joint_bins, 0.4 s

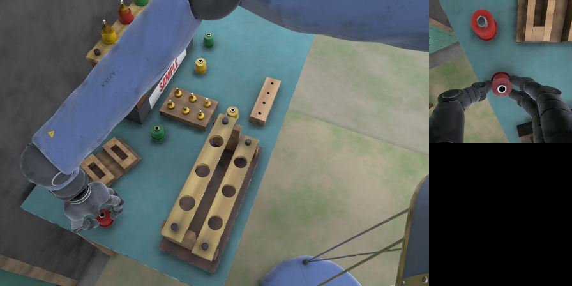R joints 86 0 -122 70 -59 7 -86, 814 121 63, -1 0 -100, -36 -93 0, 29, tips 0 -26 175, 15 26 177, -15 25 177. Torso joints 890. Base. Camera 425 231 944, 20 -46 -86, -90 -43 2

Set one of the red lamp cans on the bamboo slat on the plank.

146 140 137 160 119 127 135 24 128 128 128 128 128 128 128 128 128 128 128 128 128
